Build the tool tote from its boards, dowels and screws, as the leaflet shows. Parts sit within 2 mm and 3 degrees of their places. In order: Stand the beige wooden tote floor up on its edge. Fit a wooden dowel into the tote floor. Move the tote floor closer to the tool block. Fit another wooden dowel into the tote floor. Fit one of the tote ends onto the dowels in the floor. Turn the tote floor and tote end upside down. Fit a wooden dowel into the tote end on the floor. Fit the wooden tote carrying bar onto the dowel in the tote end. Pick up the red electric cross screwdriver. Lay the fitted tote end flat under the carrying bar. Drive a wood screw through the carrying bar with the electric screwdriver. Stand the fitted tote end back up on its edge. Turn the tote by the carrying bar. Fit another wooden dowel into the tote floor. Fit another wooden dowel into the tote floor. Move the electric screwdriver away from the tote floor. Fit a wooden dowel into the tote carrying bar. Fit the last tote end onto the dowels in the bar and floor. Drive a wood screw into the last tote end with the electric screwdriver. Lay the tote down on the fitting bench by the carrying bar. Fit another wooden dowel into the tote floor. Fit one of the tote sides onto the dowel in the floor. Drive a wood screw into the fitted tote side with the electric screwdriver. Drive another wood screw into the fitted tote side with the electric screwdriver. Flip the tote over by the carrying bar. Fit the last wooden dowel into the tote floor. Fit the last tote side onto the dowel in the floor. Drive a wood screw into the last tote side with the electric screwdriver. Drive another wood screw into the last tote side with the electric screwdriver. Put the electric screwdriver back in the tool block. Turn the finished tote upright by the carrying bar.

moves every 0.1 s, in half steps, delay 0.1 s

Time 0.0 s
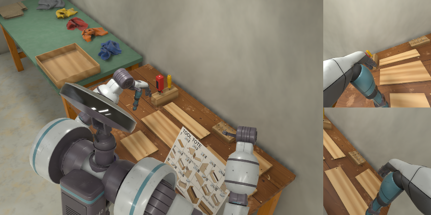C541 R605815532500600501552500585119t521486652i530630654m506630655e567818414 L470798609500600500448500415119t521513652i530370654m506370654e374805538

hold
R500490500
R500474500
R501450502
R501430502
R501412502
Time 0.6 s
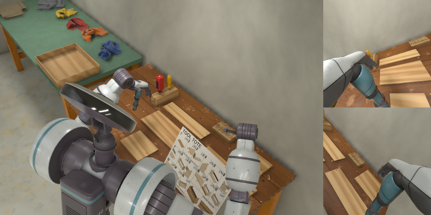C541 R605808532500600501552500585119t521486652i530630654m506630655e569817416 L470798609500600500448500415119t521513652i530370654m506370654e374805538

R501402504
R502396506500498500500
R501396509498494501500
R502402510498492501500
R504412512500490500500
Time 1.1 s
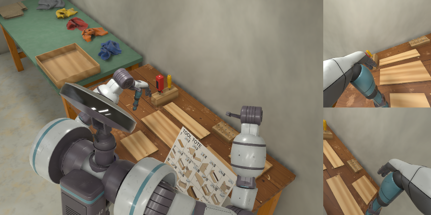C541 R605783533500600501550500587119t521486652i530630654m506630655e577807426 L470798609500600500448500415119t521513652i530370654m506370654e374805538

R502432510500490500500
R502452506
R501474504500496500500
R501488502
hold
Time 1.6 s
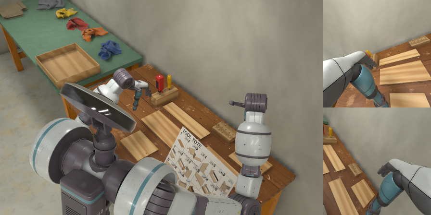C541 R605770535500600500545500589119t521486652i530630654m506630655e583798435 L470798609500600499448500415119t521513652i530370654m506370654e374805538

hold
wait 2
B499502499
B499505498
B498509497
B498511496
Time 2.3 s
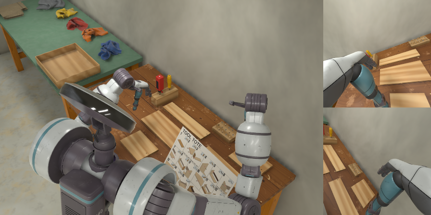C541 R605770535500600501545500589119t521486652i530630654m506630655e581798435 L470798609500600500447500415119t521513652i530370654m506370654e373805539

B497514495
B496516494
B495518493
B495520492
B495523491
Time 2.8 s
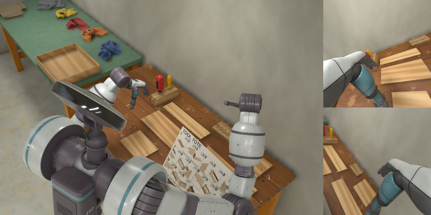C541 R599770534500600501547500588119t521486652i530630654m506630655e575798435 L466798611500600499445500416119t521513652i530370654m506370654e368805542

B494526490
B494528489
B493530489
B493531488
B492533487
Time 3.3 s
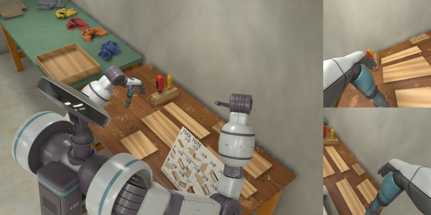C541 R590770533500600501550500587119t521486652i530630654m506630655e562798434 L460798615500600500442500418119t521513652i530370654m506370654e360805549

B492535486
B492537486
B492538486
B491539485
B491540485
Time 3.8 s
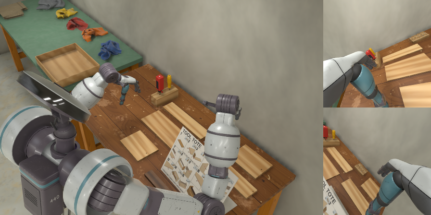C541 R576770532500600501555500584119t521486652i530630654m506630655e542798435 L450798621500600499438500422119t521513652i530370654m506370654e346805562

B490541484
B490542484
B490542484
B491543484
B491543484
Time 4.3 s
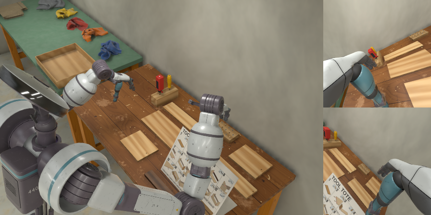C541 R563769531500600501559499581119t521486652i530630654m506630655e526798436 L442798626500600500434500425119t521513652i530370654m506370654e336805572

B491543483
B490543483
B490542483
B490542484
B491541485
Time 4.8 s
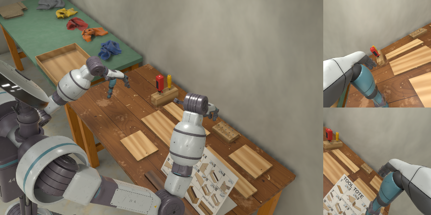C541 R548769532500600501564499577119t521486652i530630654m506630655e505798439 L433798634500600499430500429119t521513652i530370654m506370654e324805585

B491541485
B491539485
B491538485
B492537486
B492536486
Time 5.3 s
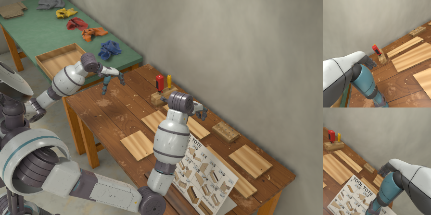C541 R534769533500600501568499574119t521486652i530630654m506630655e486798443 L425798641500600499426500433119t521513652i530370654m506370654e313805599

B492534487
B492532488
B493530489
B494528489
B494526489
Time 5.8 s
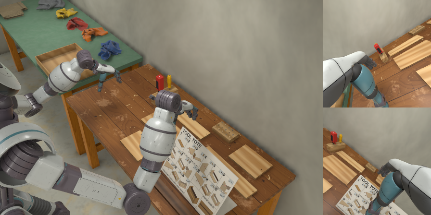C541 R523769535500600501571499571119t521486652i530630654m506630655e470798446 L418798647500600499423500436119t521513652i530370654m506370654e305805610

B494524490
B495522492
B496520493
B496517494
B497514494
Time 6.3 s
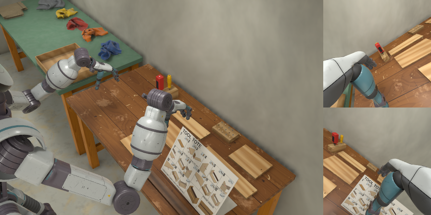C541 R515769536500600501573499568119t521486652i530630654m506630655e460798450 L414798652500600499421500438119t521513652i530370654m506370654e299805619

B497511496
B498509497
B498506498
B499504498
hold
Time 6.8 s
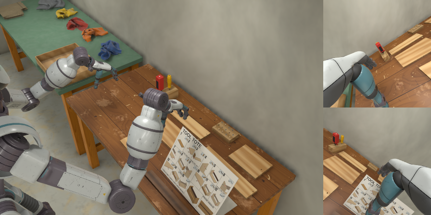C541 R512769537500600501574499567119t521486652i530630654m506630655e455798451 L412798654500600499420500439119t521513652i530370654m506370654e297805623

hold
hold
Rt500499500i500502500
Rt500492497i500510496m500505498
Rt499482491i500520488m500515491
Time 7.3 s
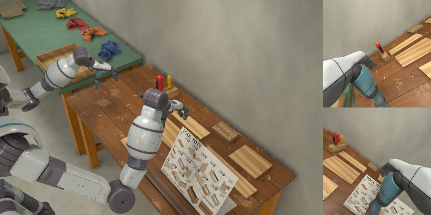C541 R512770536500600501574500567119t521486652i530630653m506630654e454798451 L412798654500600499420500440119t521513652i530370654m506370654e297805623

Rt500475484i500525482m500524483
Rt501477482i500521481m500524480
Rt497486486i500513486
Rt500494493m500508492
Rt500498497
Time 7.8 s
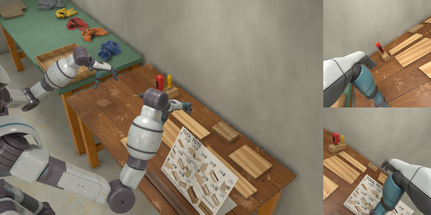C541 R512770537500600501574500567119t520457632i530658632m506658633e454798451 L412798654500600499420500440119t521513652i530370654m506370654e297805623

hold
R497504508t501505504i500497503m500497504 L495496504500502500500
R492510523501498498500t500505504i500495505m500495505 L486490514500508500500
R484518545501496496500m500495505 L473482530500516500500
R476528568500496493500t500503503i500496504m500496503 L459474547500526500500
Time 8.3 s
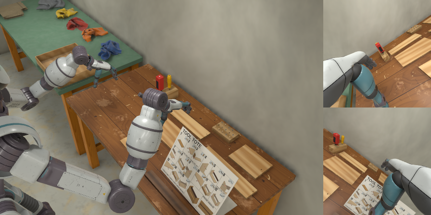C541 R511771539501600501573499568119t521460634i530656634m506657635e454798452 L411796655500600500418500443119t521513652i530370654m506370654e296805624

R470536588501494491500t500506504i500498501m500498501 L448466559500532500500
R467542599502494489500t500501500i500500501m500499501 L439460565498536499500
R466542600504494491500t500503501i500498501m500499501 L438458564498538499500
R466542600504494491500t500498499i500500501m500500501 L437454561500538500500
R466542600502494489500 L436450556500538500500
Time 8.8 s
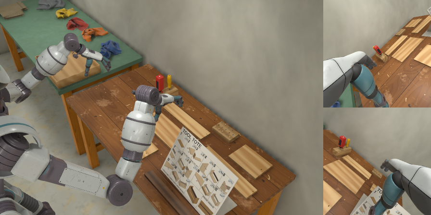C541 R504780563508600502570493571119t521463636i530653636m506654638e449803462 L397788670500600500405500470119t521514652i530370654m506370654e284795631

R466544600501494491500 L432446551498536499500e473458525
R466546600503494492500 L430444540498536499500e478460522
R469550600502496494500 L432440526499538502500
R469550600502498494500 L437436511499536502500
R470552598 L444440494499534502500
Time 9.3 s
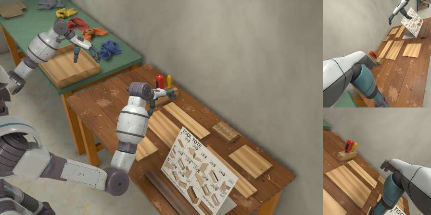C541 R496792588514599503566488574119t521462636i530653637m506654638e443806476 L380773680500600500400500503119t521514652i530370654m506370654e277784637

R470554598502500497500e482500548 L455450484499528502500e466454518
R471552596502502497500e500484539 L468460486499520502500e462452518
R472556595e518466531 L481476489499512502500
R474562593500504500500e526456532
R479562592499506502500e510462550
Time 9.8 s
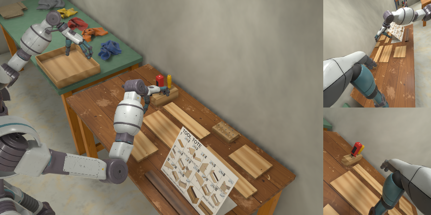C541 R488806613516599502567487573119t521462636i530653637m506654638e441803488 L371763678500600501402500522119t521514652i530370654m506370654e270774641

R479564592498508503500e483480568 L502502501
R479566592498510506500
R479568589497512508500
R481568586497514508500
R481572581497514508500
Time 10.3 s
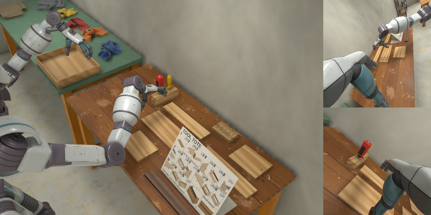C541 R483823636510599497573494568119t521462636i530653637m506654638e437797507 L371763678500600500402500522119t521514652i530370654m506370654e270774641

R486572570497512508500e475458570
R490570551498508506500e496452548
R499566531501506503500e508458527
R499570516501504503500e509472516
R500570507e511480509
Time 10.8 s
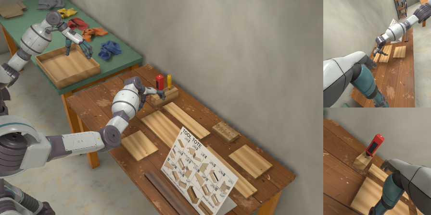C541 R479841650505600494579500562119t521462636i530653637m506654638e431786524 L371763678500600500402500522119t521514652i530370654m506370654e270774641

R502570504e508484506
R504562501e507486504
R503552499e504488505
R499536497e503492502
R501514498e502494501
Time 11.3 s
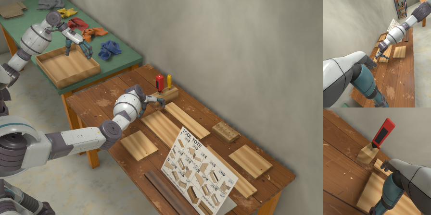C541 R479857651504600493579501561119t521462636i530653637m506654638e433782526 L371763678500600500402500522119t521514652i530370654m506370654e270774641

hold
hold
hold
hold
hold
hold
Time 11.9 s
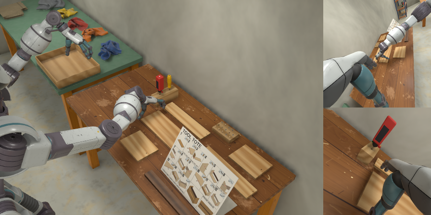C541 R479858651504600494579501561119t521462636i530653637m506654638e433781527 L371763678500600500402500522119t521514652i530370654m506370654e270774641

R500500500
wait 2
R504514505500502500500e494492513
R506530509e486484524
R505540511500502500500e479482532
R506540509501502498500e474486531
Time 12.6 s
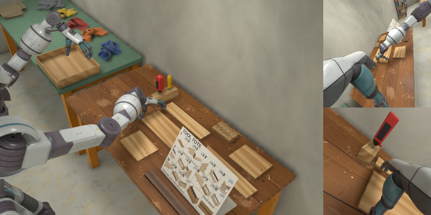C541 R480862652504600494580501560119t521462636i530653637m506654638e431780529 L371763677500600500402500522119t521514652i530370654m506370654e270774641

R506536506e472494527
R503534499e472502520
R498532499e474504517
R500526500
hold
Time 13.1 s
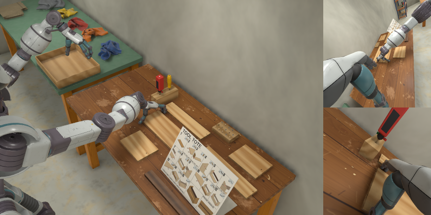C541 R481871653504600494580500560119t521462636i530653637m506654638e424778536 L371763678500600500402500522119t521514652i530370654m506370654e270774641

R501508498m501500500
R501506498
Rt500501500m501499500
Rt500502503i500498502m501498502
R501500498t500506506i500494505m500494505
R501494498t500510508m500491508
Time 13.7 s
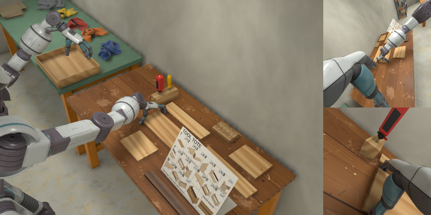C541 R481872653505600495580499560119t521461636i530653638m505654638e423778537 L371763677500600500402500522119t521514652i530370654m506370654e270774641

R501492498t500506504i500493505m500494505
R501492498i500494505m500493505
R500494500t501499499i500498501m500497500
Rt500501501i500497501m500496501
Rt500503502i500497501m500497501
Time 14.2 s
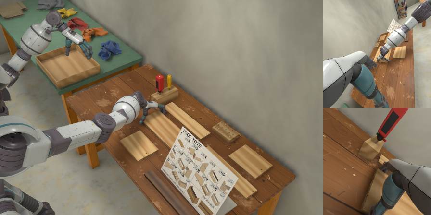C541 R481870653505600494580500560119t522467641i530645644m505646644e425778535 L371763678500600500402500522119t521514652i530370654m506370654e270774641

Rt500504502i500497501
Rt500497498i500501500m500500501
Rt500499499i500503499m500498502
Rt500503502m500494505
Rt500509505m500491506
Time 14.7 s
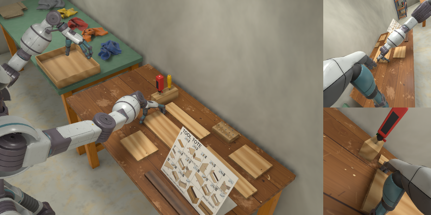C541 R481869653504600494580500560119t521469641i530645644m505645646e425778535 L371763678500600500402500522119t521514652i530370654m506370654e270774641

Rt500511507m500489507
Rm501492504
Rt500501499i500497501m501496500
Rt501507501i500493503m501493500
Rt500513503i500489505m501490501
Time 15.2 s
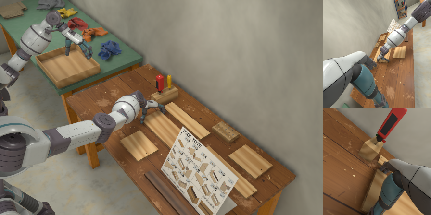C541 R481869653505600495580499560119t522475645i530643644m505643649e425778535 L371763677500600500402500522119t521514652i530370654m506370654e270774641

Rt500515504i500490504m500489502
Rt500515505m500489503
Ri500491504m500489503
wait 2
R499500497499500504500
R501494496501500506500
